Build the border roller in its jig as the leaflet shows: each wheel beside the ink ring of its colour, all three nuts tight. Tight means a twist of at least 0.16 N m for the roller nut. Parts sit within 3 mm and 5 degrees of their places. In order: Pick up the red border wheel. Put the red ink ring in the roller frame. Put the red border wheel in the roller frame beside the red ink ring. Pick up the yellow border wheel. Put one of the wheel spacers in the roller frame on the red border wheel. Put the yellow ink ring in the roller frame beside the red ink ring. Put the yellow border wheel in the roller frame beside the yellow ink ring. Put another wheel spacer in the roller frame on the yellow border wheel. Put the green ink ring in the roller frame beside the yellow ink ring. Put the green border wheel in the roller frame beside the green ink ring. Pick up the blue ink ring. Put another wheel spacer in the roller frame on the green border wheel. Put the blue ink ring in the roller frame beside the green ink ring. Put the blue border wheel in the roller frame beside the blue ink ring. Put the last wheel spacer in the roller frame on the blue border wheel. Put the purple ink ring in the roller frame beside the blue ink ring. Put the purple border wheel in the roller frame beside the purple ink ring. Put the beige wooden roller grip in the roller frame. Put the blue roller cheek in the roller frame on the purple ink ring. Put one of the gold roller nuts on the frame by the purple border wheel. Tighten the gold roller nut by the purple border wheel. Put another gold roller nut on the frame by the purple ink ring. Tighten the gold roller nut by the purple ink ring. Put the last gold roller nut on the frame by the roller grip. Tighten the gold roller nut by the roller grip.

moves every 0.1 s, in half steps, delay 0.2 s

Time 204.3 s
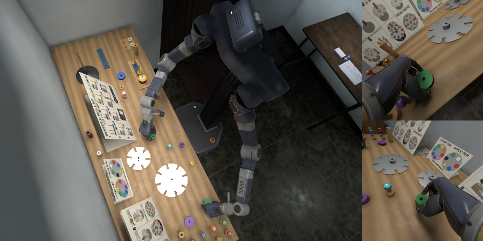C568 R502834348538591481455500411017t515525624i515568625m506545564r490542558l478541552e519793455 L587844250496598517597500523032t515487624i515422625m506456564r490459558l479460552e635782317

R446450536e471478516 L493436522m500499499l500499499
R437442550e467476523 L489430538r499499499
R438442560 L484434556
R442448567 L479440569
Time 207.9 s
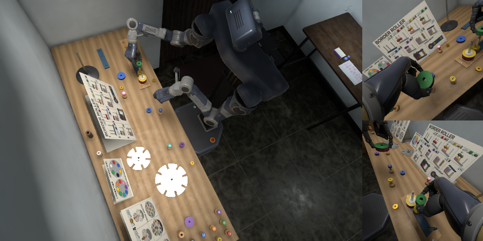C568 R474810461538591481455500411017t514525624i515568625m506545564r490542558l478541552e536788499 L508800401497599517597499523033t515486624i515422625m506455563r490458556l478459551e588802373

Lt501491500r500499500l500499500
hold
L504500499
hold
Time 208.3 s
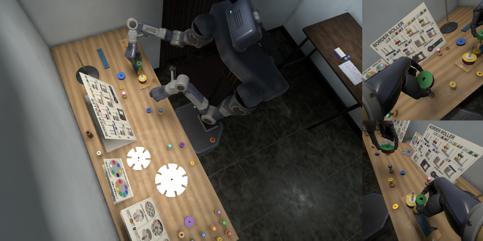C568 R474809461538591481455500411017t514525624i515568625m506545564r490542558l478541552e536789499 L506800402496598517597500523033t515486624i515422625m506455563r490457556l478458551e586802375

hold
R503498497 L504500496
hold
L504500496
L503500497
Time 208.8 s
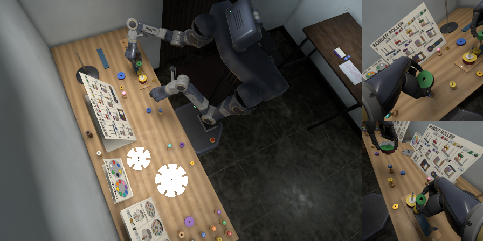C568 R474810461538591481455500411017t514525624i515568625m506545564r490542558l478541552e536789499 L506800402496598517597500523033t516486625i515422625m506455563r490457556l478458551e587802375

hold
hold
R503500500
R501504501
R501508504
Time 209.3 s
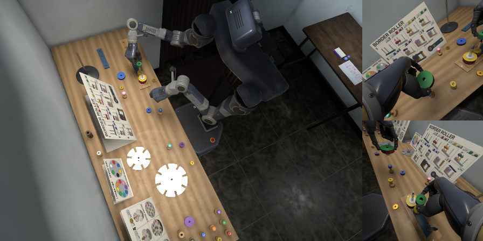C568 R474810461538591481455500411017t514525624i515568625m506545564r490542558l478541552e536789499 L506800401496598517597500523033t516486625i515422625m506455563r490457556l478458551e587802374

R501508501
R503508500
R504508499
R504508499
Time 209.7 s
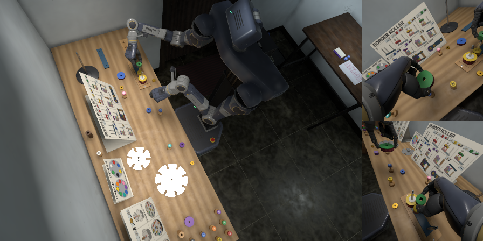C568 R474811462538591481455500411017t514525624i515568625m506545564r490542558l478541552e536789499 L506800401496598517597500523033t516486625i515422625m506455563r490457556l478458551e587802374

R503508500
R503510500
R503510500
R503508500
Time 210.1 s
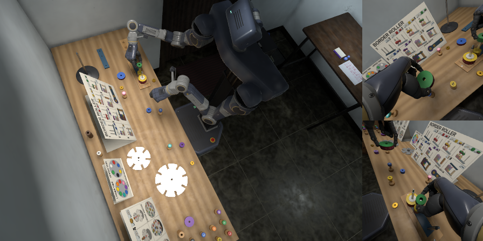C568 R474814462538591481455500411017t514525624i515568625m506545564r490542558l478541552e537790498 L506800401496598517597500523033t516486625i515422625m506455563r490457556l478458551e587802374

R501508499
R501508499
R504508499
R504508499e501498504
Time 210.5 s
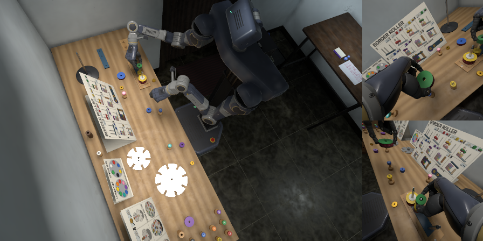C568 R474816462538591481455500411017t514525624i515568625m506545564r490542558l478541552e537790498 L506800401496598517597500523033t516486625i515422625m506455563r490457556l478458551e587802374

hold
hold
hold
R503514500
